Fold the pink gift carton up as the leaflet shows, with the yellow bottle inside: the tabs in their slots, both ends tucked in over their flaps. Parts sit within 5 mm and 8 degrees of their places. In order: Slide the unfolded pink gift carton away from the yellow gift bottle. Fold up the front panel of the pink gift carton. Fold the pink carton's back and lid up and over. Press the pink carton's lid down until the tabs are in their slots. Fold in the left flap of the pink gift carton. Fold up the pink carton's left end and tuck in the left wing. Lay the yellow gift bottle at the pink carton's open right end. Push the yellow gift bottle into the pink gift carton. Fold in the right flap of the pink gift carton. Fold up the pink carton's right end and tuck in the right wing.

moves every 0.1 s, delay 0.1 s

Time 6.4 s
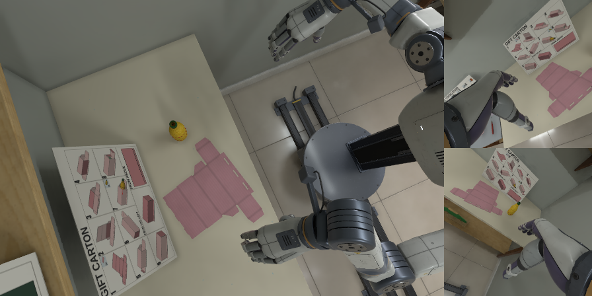C580 R552671349500600500408500461096t515488623i521606624m504606625r487607622l472604602e594679415 L530667234501600499592500540096t515512623i521394624m504394625r487393622l472396602e600677211

hold
Lt507496501i500497499m500499500
Lt537474501i501491496m500491499r500496499
Lt558443487i503475486m500478495r499487495l497496497
Lt551418467i505470479m500461483r497472485l494491493
Lt511411453i505470475m500464479r495469480l490484486
Lt486437463i503484485l491484485
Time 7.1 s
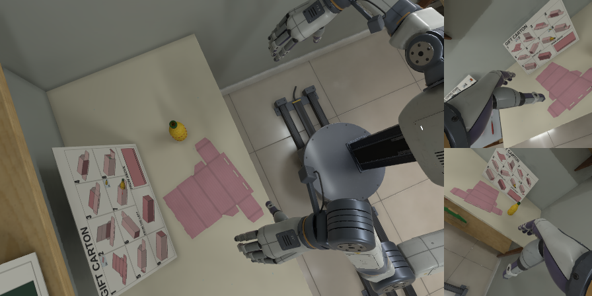C580 R552671349500600500408500461096t515488623i521606624m504606625r487607622l472604602e594679415 L530667234501600499592500540075t573462613i524373613m504371620r486379616l470394601e600677211

Li501495494m501491491r498491492l494492492
Lt488489495i501498498m501499499l497497497
Lt494502505i501507507m500530519r501513510l499501500
Lt491511513i502516512m500586516r504561520l502525513
Lt484517516i503521515m501607475r507598491l512567505
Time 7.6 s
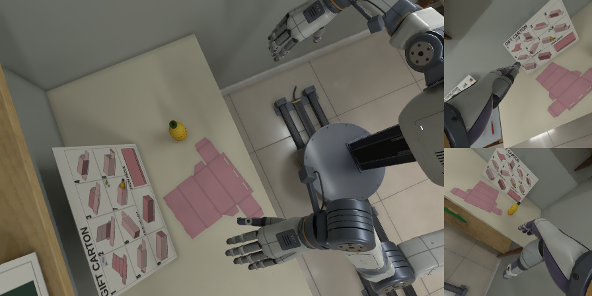C580 R552671349500600500408500461096t515488623i521606624m504606625r487607622l472604602e594679415 L530667235501600499592500540027t558399578i527361603m505354609r483360603l461382591e600677211

Lt477519515i502517511m501578445r506587450l517578471
Lt483513508i501511506r505544439l511552450
Lt490506501i499510505l507516461
Lt496501499m500500493r500499488l503499484
Lt499501499m500499494l501499495
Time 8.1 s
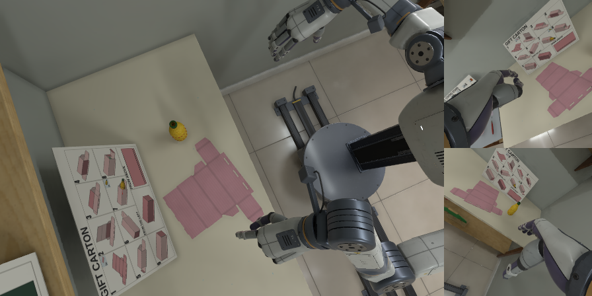C580 R552671349500600500408500461096t515488623i521606624m504606625r487607622l472604602e594679415 L530667235501600499592500540000t534421596i529386620m505461570r490463561l477464560e600677211

Rt507504501i500503499m500501500
Rt537526501i501509496m500509499r500504499 Lt500502500
Rt558557487i503525486m500522495r499513495l497504497
Rt551582467i505531479m500539482r497528485l494509493
Rt512589453i505530475m500536479r495531480l490516486
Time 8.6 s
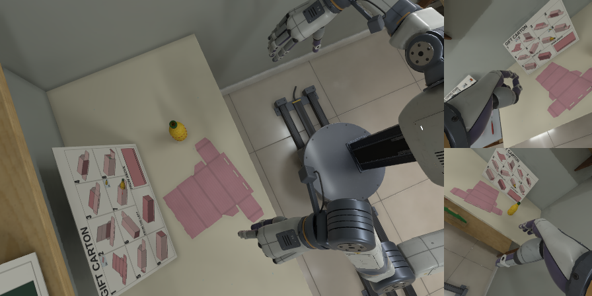C580 R552671349500600500408500461090t551510624i522615620m504616624r487611620l471605602e594679415 L530667235501600499592500540000t533422595i528390622m505460564r490463559l478463555e600677211

Rt486563463i503515485m501520487l491516485
Ri501504496m501507493r498509492l494508492
Rt487510496i501502498m500499501l497503497
Rt494498506i501493506m500470518r501487510l499499500
Rt491489513i502481515m500415512r503444521l502475513
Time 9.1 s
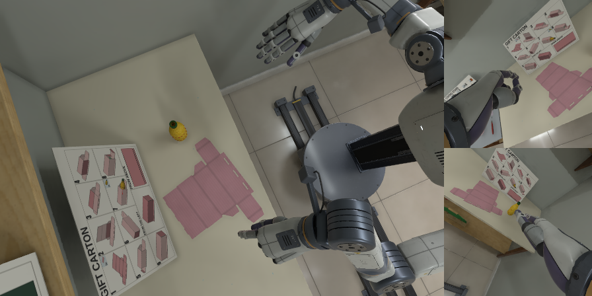C580 R552671349500600500408500461030t560601576i527640601m505650605r483642601l462618591e594679415 L530667234501600499592500540000t532422595i528390622m505460564r490463559l478463555e600677211

Rt484483516i502472519m501395471r506404494l512433505
Rt477481512i502480513m501424441r507411454l517422471
Ri500487506m501472448r503452439l511448450
Rt490494502i500494502r501490460l507484461
Rt498497500m500501493l503501484
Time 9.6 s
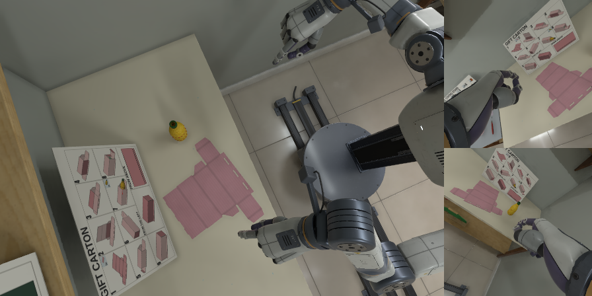C580 R552671349500600500408500461000t536581595i529613620m505539571r490536574l476536572e594679415 L530667234501600499592500540000t532422595i528390622m505460564r490463559l478463555e600677211

Rr500501496l501501495
R499500500l500500498
R495500499498500500500l500500498
R489500497495499499500t499500500e496507496
R481501495492498498500e493512492
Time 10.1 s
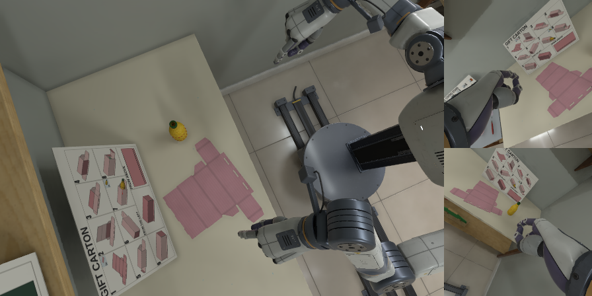C580 R552671349500600500408500461000t534578595i529610621m505540564r490538559l478537555e594680415 L530667234501600499592500540000t532422595i528390622m505460564r490463559l478463555e600677211

R472502493490498498500e490516489
R464504490487497498500e487519485
R457506486486496499500e484522481
R450509481485496499500e480523475
R445513475485496499500e476522470
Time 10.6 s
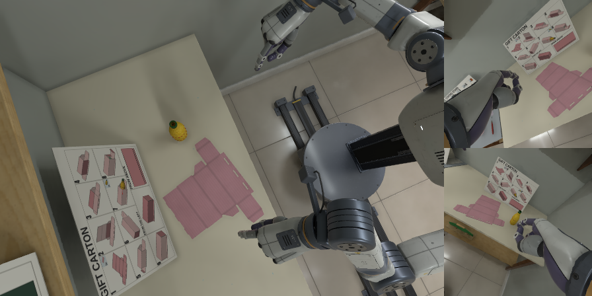C580 R537672344504598481410495457000t533578595i529610621m505540564r490538559l478537554e589687409 L530667235501600499592500540000t532422595i528390622m505460564r490463559l478463555e600677211

R442517467486495499500e473520465
R439520457488494500500
R439522448490494502500
R442523440493494504500e468505453
R446522433497494505500e469498452
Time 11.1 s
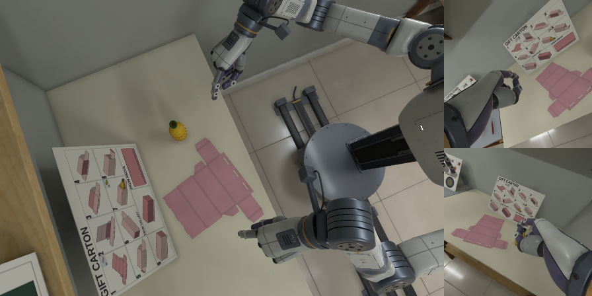C580 R507680325509591460414486450000t533578595i529610621m505540564r490538559l478537554e574696390 L530667235501600499592500540000t532422595i528390622m505460564r490463559l478463555e600677211

R452520429500493507500e470492450
R458518429503493509500e473487450
R464514432506494510500e476482452
R469510437508495512500e479478455
R474506444509495513500e483477458
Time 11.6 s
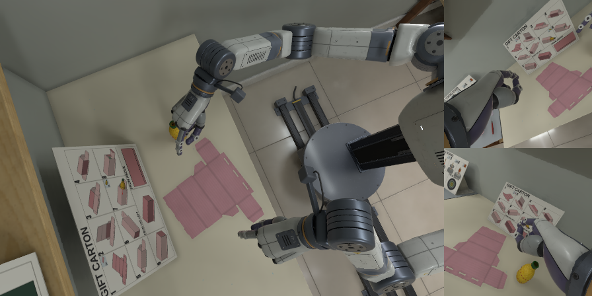C580 R483690291504593463423479439000t533578595i529610621m505540564r490538559l478537554e558690364 L530667234501600499592500540000t532422595i528390622m505460564r490463559l478463555e600677211

R478502452509496513500e487477463
R482499462509497512500e491479469
R486498471508497511500e494482476
R489497479506498509500e497487482
R493497487504499506500e498491488
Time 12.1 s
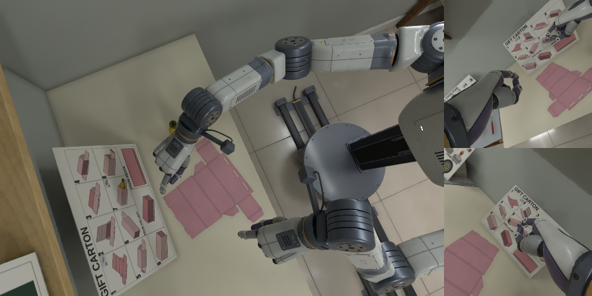C580 R471692269488597478433475430000t533578595i529610621m505540564r490538559l478537554e552679346 L530667234501600499592500540000t532422595i528390622m505460564r490463559l478463555e600677211

R496498494e499495494
hold
R500500500500500501500
hold
hold
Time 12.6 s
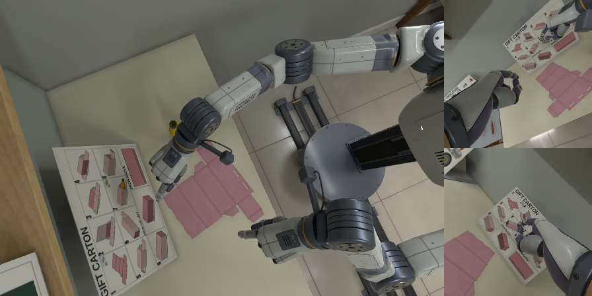C580 R469691266483597481435474428000t533578595i529610621m505540564r490538559l478537554e551676343 L530667235501600499592500540000t532422595i528390622m505460564r490463559l478463555e600677211

R500511500 L495517500500507502500e507510488
R500521500 L490534500500515504500e515519475
R500528500 L487543498500519505500e520520468
R500527499 L487542498501519506500e521518470
R500527500 L488542499501519506500e521522477
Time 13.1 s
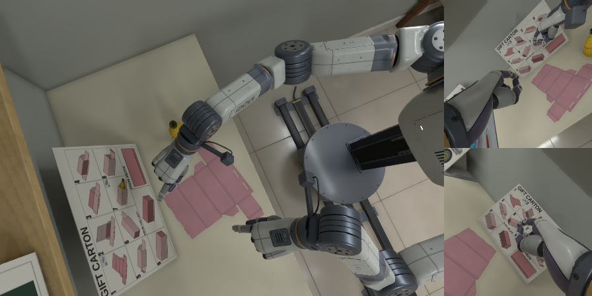C580 R469698266482597481435474428000t533578595i529610621m505540564r490538559l478537554e552680344 L526678234496600499597504524000t532422595i528390622m505460564r490463559l478463555e605682204

R500527501 L489543500501520506500
R500527500500500499500 L488542499501520506500
R500526500 L488543499501520506500
R500527499 L489543499501519506500
R500526500 L492544499501519506500
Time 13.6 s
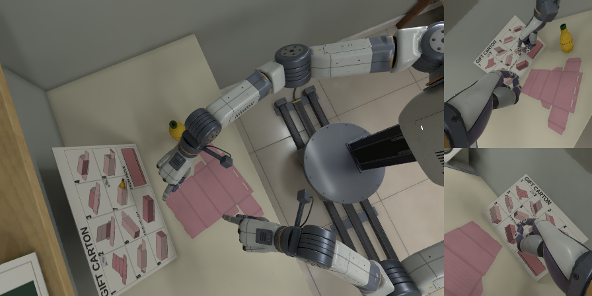C580 R469712266483597481435475428000t533578595i529610621m505540564r490538559l478537554e554686344 L519699234487599503599513490000t532422595i528390622m505460564r490463559l478463555e614694196

R500526500 L495544499501519506500
R500526500 L498546499501519506500
R500527500 L500545499501519506500
R500525501 L500542499501518505500
R500516500 L500526500500512504500
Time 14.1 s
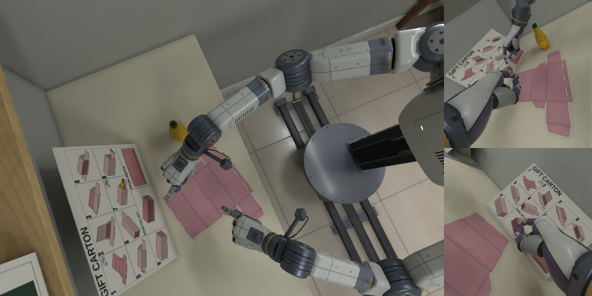C580 R469725266483597481435475428000t533578595i529610621m505540564r490538559l478537554e556692343 L516722234480597510588523458000t532422595i528390622m505460564r490463559l478463555e622705195

R500506500 L500509500
hold
L501500500
hold
hold
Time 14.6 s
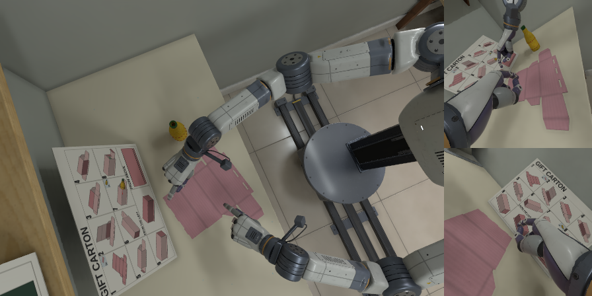C580 R469729266483597481435475428000t533578595i529610621m505540564r490538559l478537554e557694343 L516728235477597513582526449000t532422595i528390622m505460564r490463559l478463555e623707196

hold
R500505500e499504501 L500505500e499504499
R500513500e499512501 L500513500e499512499
R500522500e500520501 L500522500e500520500
R499526500e501523500 L499526500e501523501
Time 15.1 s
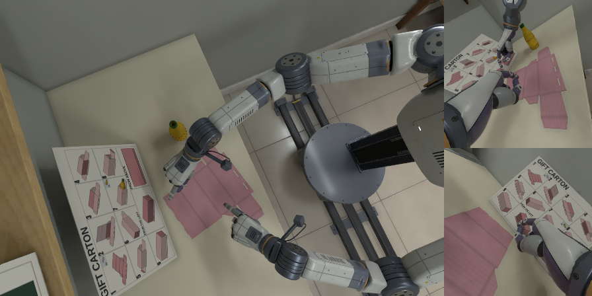C580 R469733266483597481435475428000t533578595i529610621m505540564r490538559l478537554e556696343 L516732235477597512582526449000t532422595i528390622m505460564r490463559l478463555e623710195

R500527500e501523499 L499527500e501523501
R500522500e500521499 L500522500e500521500
R500518500e500520500 L501518500e500520500
R500512500e499517501 L500512500e499517499
hold
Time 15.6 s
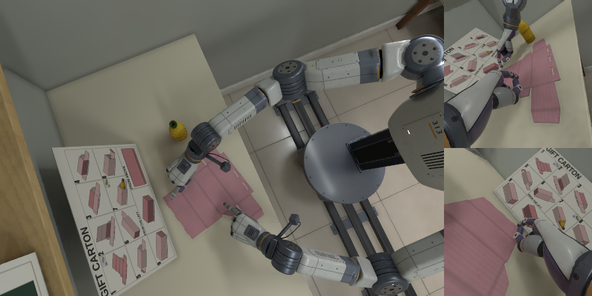C580 R469745266483597481435475428000t533578595i529610621m505540564r490538559l478537554e557707342 L516744234477597512582526449000t532422595i528390622m505460564r490463559l478463555e623721196

hold
hold
hold
L500501500
R500502500 L500502500
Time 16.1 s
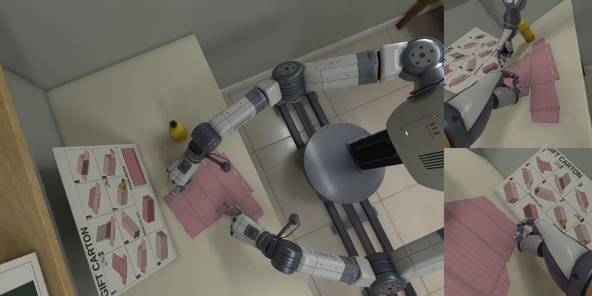C580 R469745266483597481435475428000t533578595i529610621m505540564r490538559l478537554e556709343 L516744235477597512582526449000t532422595i528390622m505460564r490463559l478463555e623723195

R499509499 L500511499
R499517499 L500522499500500499500
R499519499 L500523499
R499514499 L500515499
R504507497 L504509494500501500500i500501500
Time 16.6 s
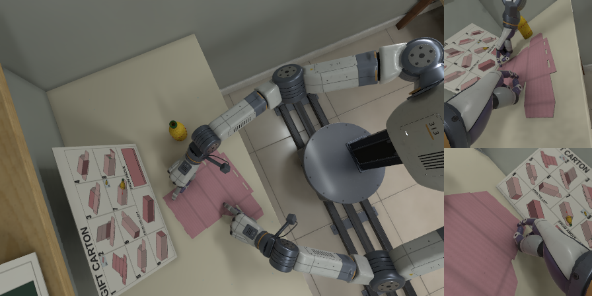C580 R469751265483597481435475428000t533578595i529610621m505540564r490538559l478537554e557711341 L516750234478597513582526449000t532422595i529388621m505460564r490463559l478463555e624725196

R510506493500501500500i500499501 L507508486500503499500
R516505488500502500500i500498501 L511506476499506498500
R522503484501502500500i501497502 L515505467499508498500i499506502
R526502482501502499500i501496502 L518504463499509499500i499507503
R528502481501503499500i501495502 L518505463499509499500i499508503
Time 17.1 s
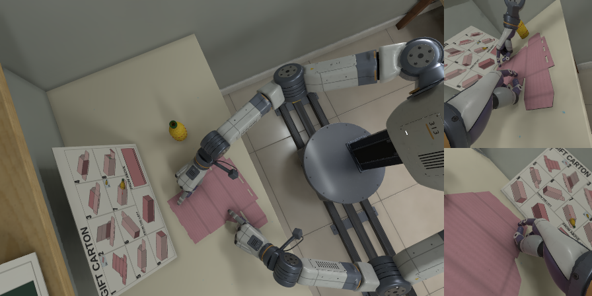C580 R476751260481596481433473430000t533578595i528613620m505540564r490538559l478537554e559714343 L521752225478596515577527442000t532422595i530383618m505460564r490463559l478463555e628725192

R528503482501503499500i501496502 L517504463499509498500i499509504
R528503481501503499500 L517503464499509498500i498510504
R524503483501502499500i501496501 L514503469499508498500i498512505
R518503487i501497501 L511504476499506499500i498512505
R510503493501501499500i501497501 L506504486i498513505
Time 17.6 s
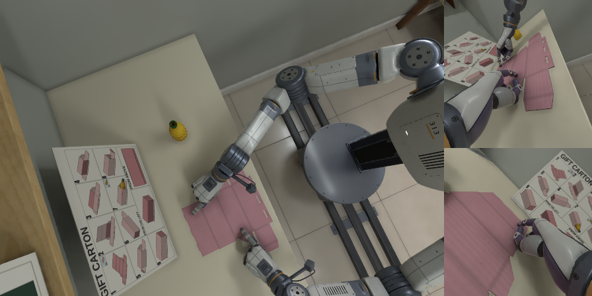C580 R488751252481596482430473434000t533578595i529611621m505540564r490538559l478537554e562720344 L529752209481596519568527432000t532422595i530384618m505460564r490463559l478463555e633723185

R504503497i501495502 L503505493i498513505
R501503499i500495502 L501505497499501498500i498514505
Li498514505
Li498515506
Ri500495501 Li499516506
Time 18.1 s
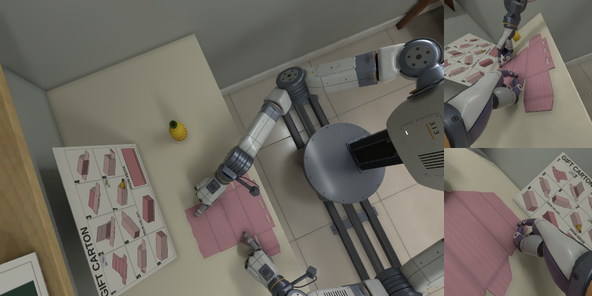C580 R490751251481596482429473435000t533578595i529612621m505540564r490538559l478537554e563721343 L530751207481596520566528430000t532422595i529386619m505460564r490463559l478463555e633722185

R500498500 L501500497i499517506
R500487499i500494501 L501490497
R502477505i500495501e494490509 L494485497
R507472518i500500501 L480487497i499510502
R509478524i500503500 L466493497500500500500i500499499
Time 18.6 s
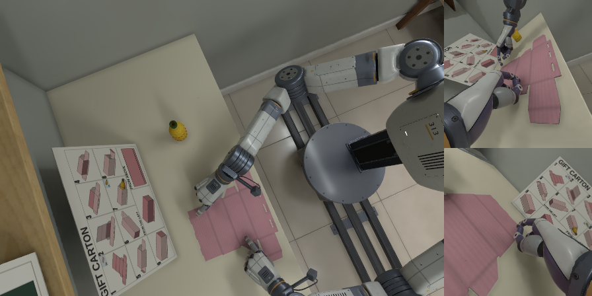C580 R491745252481597482429474434000t533578595i529605622m505540564r490538559l478537554e561719344 L528747206482597519567526430000t532422595i528402625m505460564r490463559l478463555e632721184

R505488516i500504499 L459501497500499501500i500493498
L465505497500499501500i501490497
L481504497i501490497
hold
hold
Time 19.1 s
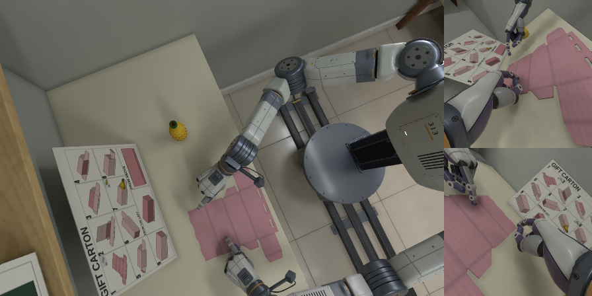C580 R493741257481597483429475434000t533578595i529610621m505540564r490538559l478537554e561718351 L514748205482596520567527431000t532422595i529393622m505460564r490463559l478463555e616710193

L500499500
hold
hold
hold
R500501500
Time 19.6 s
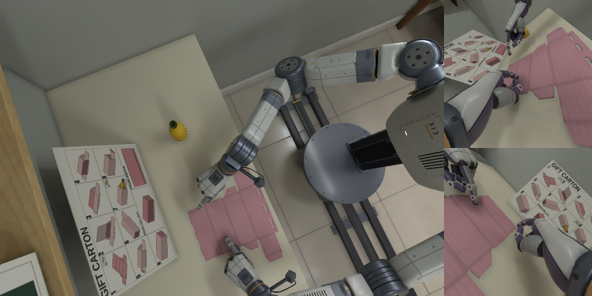C580 R493741257481597483429475434000t533578595i529610621m505540564r490538559l478537554e561718351 L514747205481596519567527431000t532422595i529391622m505460564r490463559l478463555e616710193

hold
hold
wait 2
Rt501500500i500502499m500500501
Rt509504499i500510495m500496512r500500502l500500501
Rt518512494i499520489m499516548r499502532l500499514
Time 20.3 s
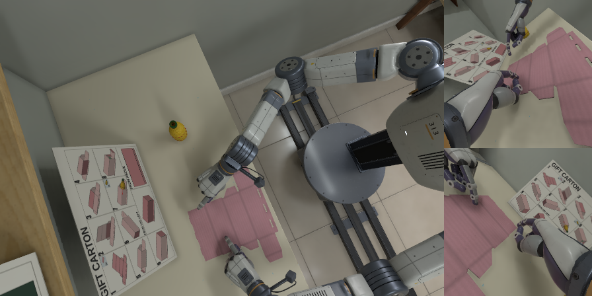C580 R493741257481597483429474434000t533578595i529611621m505540564r490538559l478537554e561718351 L514747205481596519567527431000t532422595i529391622m505460564r490463559l478463555e616711193

Rt520518488i498523485m499569560r496539561l494515542
Rt516520481i498522482m499614524r493596543l484559545
Rt507516482m500598492r493605507l479583518
Rt500509490i499509491r496570480l486570490
Rt499505493i499501499m500507494r499517489l496525489
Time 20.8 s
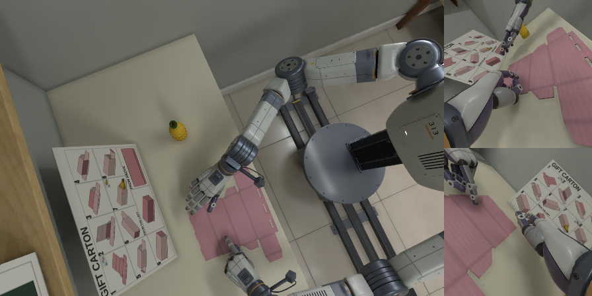C580 R493741257481597483429475434027t558602576i527641600m504647609r483633609l460603600e561718351 L514747205481596519567527431000t532422595i529391622m505460564r490463559l478463555e616711193

Rt501500499i498485510m500491506r501497502l501505496
Rt503497502i497460515m500467515r502479511l502492505
Rt506494506i497451508m500449508r503460510l505477508
Rt506493506i498459498m500450500r503449501l507461503
Rt506495503i499475492m500466491r502460493l506463496
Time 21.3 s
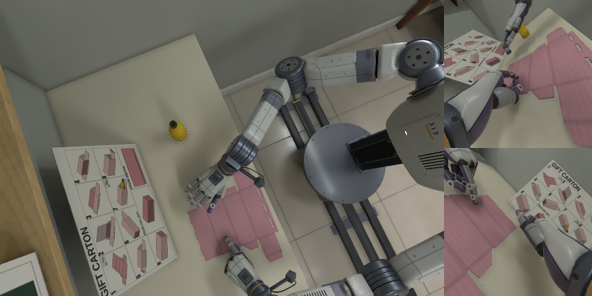C580 R493741257481597483429474434000t561600577i523598612m505607620r485609615l463601599e561718351 L514747205481596519567527431000t532422595i529391622m505460564r490463559l478463555e616711193

Rr501481493
Rt501498501r500493496l501492496
Rt500499501l501496498
R496501492502500502500i500494496m500493495r500492494l502494495
R487504477506500505500t499500500m500493495l501494495
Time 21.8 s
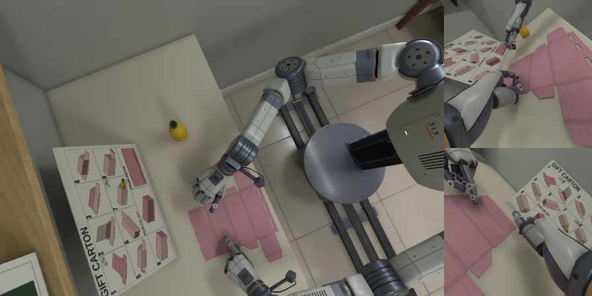C580 R493741257481597483429474434000t564596580i523580605m505584611r487578606l468569592e561718351 L514747205481596519567527431000t532422595i529391622m505460564r490463559l478463555e616711193

R481507462509500507500t498501500i500494496m500493495r501493495l500495496
R479508456510501508500t496502499i500494497m500494497r501495497l500496498
R480507454510501509500t501500500i500496499m500496500r500496500l500496499
R482505455510501509500t502499500
R486504456510500509500
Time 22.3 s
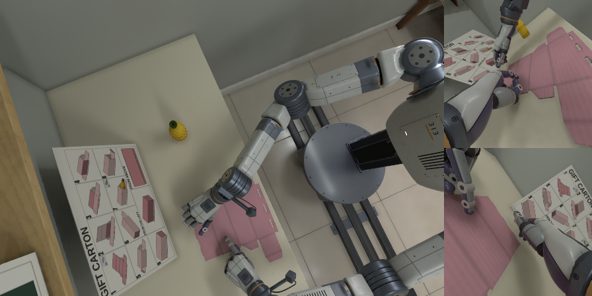C580 R482744239470595498431477431000t562597579i523571599m505573605r487568600l469561586e559712328 L514747205481596519567527431000t532422595i529391622m505460564r490463559l478463555e616711193

R491505459509500508500
R496508465507500507500e515474446
R501510471506501506500e518475452
R502507481504501505500e516482463
R502503490
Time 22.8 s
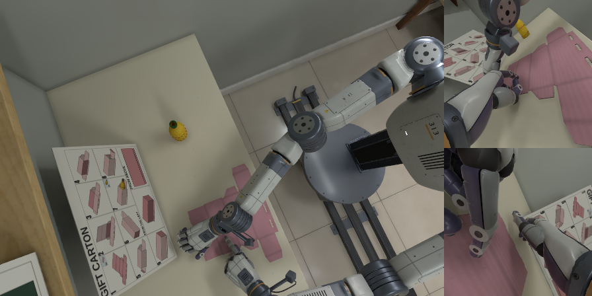C580 R479748221460591512433479429000t564596580i523571600m505573606r487568601l469560586e565699299 L514747205481596519567527431000t532422595i529391622m505460564r490463559l478463555e616710193

R500501498501500501500
hold
hold
hold
hold
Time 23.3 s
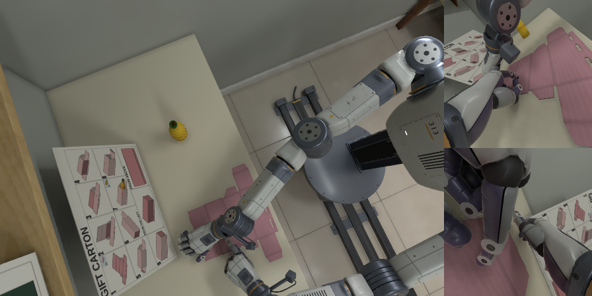C580 R479749220458590513433479428000t564596580i523571600m505573606r487568601l469560586e568697294 L514747205481596519567527431000t532422595i529391622m505460564r490463559l478463555e616710193

R504505497500502500500 L503507496500502500500
R507509495500503500500 L505514492500504500500
R507511495500503500500 L504517492
R503509498 L501515497500502500500
R503505501e495503507 L501512500
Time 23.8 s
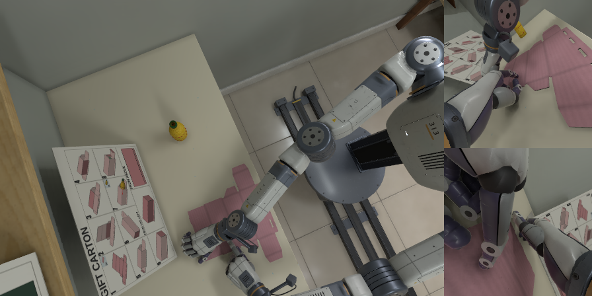C580 R481752219459590514431479431000t564596580i523571600m505573606r487568601l469560586e570697291 L515751202481596521564528429000t532422595i530386620m505460564r490463559l478463555e615710194

R505503502e488506518 Li499505502
R505503503e487506520
R505503503i500500501e490503515 L499508501
R504503502 Li500507503
R503502501i500496500 Li499508504
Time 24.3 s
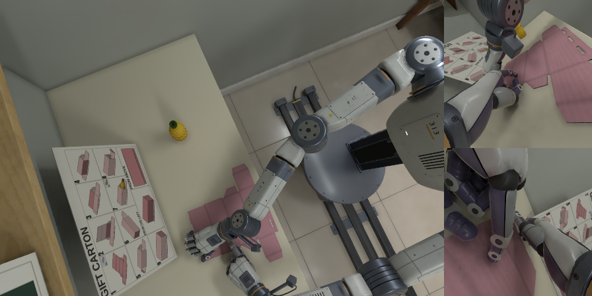C580 R484752220458590514431479431000t564596580i522574601m505573606r487568601l469560586e566699297 L515752202480596522563530429000t532422595i529384618m505460564r490463559l478463555e615710194

R503500501 Li499509504
R503497501i500494498e493496506 Li499510504
R502494500i500493497 Li498512505
R502491499i500492496 Li497512505
R504490499499499499500 Li497513505
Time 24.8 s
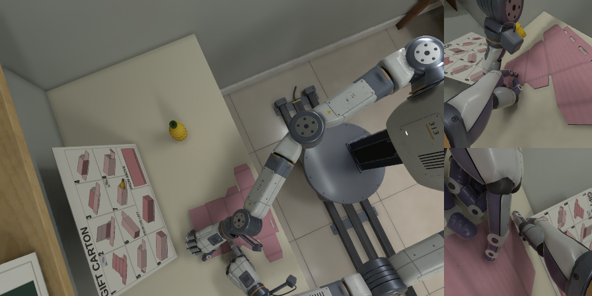C580 R485750221459590515431479431000t564596580i522574602m505573606r487568601l469560586e564698300 L515752202480595522563530428000t532422595i531385619m505460564r490463559l478463555e615710195

R505488499498499498500i501492496 Li496514505
R507488500497498497500i501492495 Li495515505
R508489500497498497500i501491495 Li495515505
R510490500495497495500i500491494 Li494515505
R512492501493497492500 Li494515505
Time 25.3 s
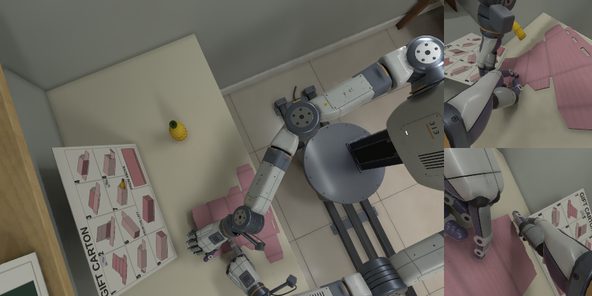C580 R487744222461592511430479431000t564596580i523573601m505573606r487568601l469560586e561696306 L515752203480595523562530428000t532422595i531388620m505460564r490463559l478463555e615710195

R514494502491496490500 Li494516505
R516497503491496489500 Li493516505
R517501504490496489500i500494500
R517503505491496489500i500496501 L499511497i494516505
R516506506493496491500i500498502
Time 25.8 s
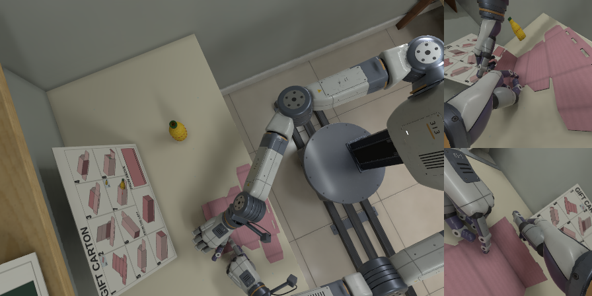C580 R495739222477597492431478431000t564596580i523566595m505573606r487568601l469560586e556698317 L515751203480595523562530428000t532422595i529389621m505460564r490463559l478463555e614710195

R515508506495497493500i500500503
R509508504i500502504
Ri500504505 Li494517505
Ri500505506
Ri500506507
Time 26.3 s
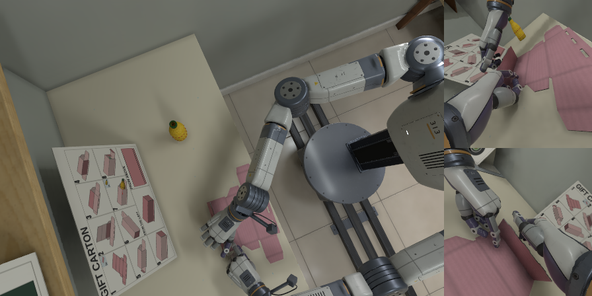C580 R501739224484598485431478430000t564596580i523566595m505573606r487568601l469560586e555701325 L515751203480595523562530428000t532422595i529389621m505460564r490463559l478463555e614710195

Ri500506507
Ri500507508
Ri500507508 Li495517504
R497510499i500507507
Ri500507507
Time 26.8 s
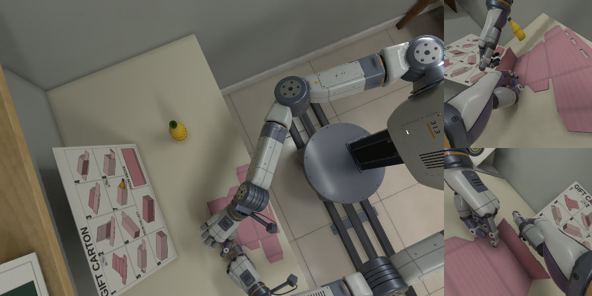C580 R501738225484597484431478431000t564596580i523570599m505573606r487568601l469560586e555701326 L515751204480595522562530428000t532422595i528390621m505460564r490463559l478463555e614710195

Li496516504
hold
hold
Ri500503505
R498513497502501499500i501514508m500511505r500510505l499508504 Li496515504
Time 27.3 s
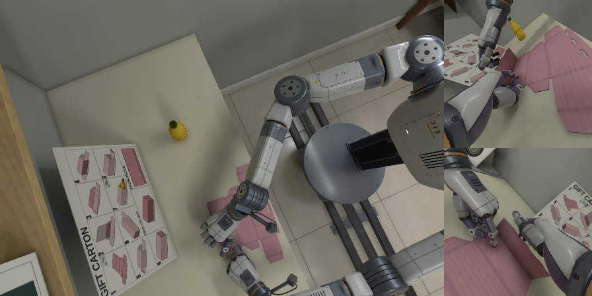C580 R501737225484597484431477431000t564596580i522573600m505573606r487568601l469560586e555701326 L515751204480595522562530428000t532422595i528391621m505460564r490463559l478463555e614710195

R492514497502504499500i501515508
R485518496502506498500i501516508l499507504
R478527492503505498500i502509506
R477530489502503499500i502502504r500501500 L499510495i496515504
R482520490501502500500i501496500 L499500496
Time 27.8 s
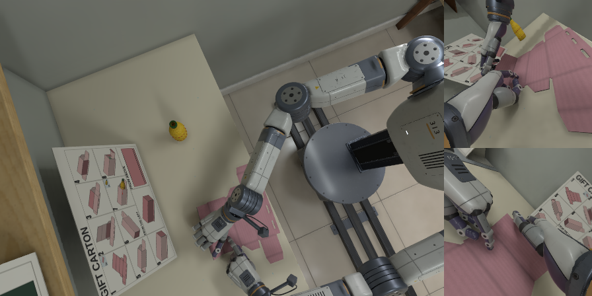C580 R495744223485598486426479436000t564596580i524591609m505584611r487578606l468569591e556701321 L515751203480595523562530428000t532422595i529390621m505460564r490463559l478463555e615710195

R490511493500502500500i499493498 L503490497
R497504494i499492497 L516485500499500499500
R500501496500501501500i499494496 L532487503500501500500i499509502e537522474
R502499496i500496497 L543493505502502501500i502494499e546526472
R502500496 L547499506502503502500i504486497
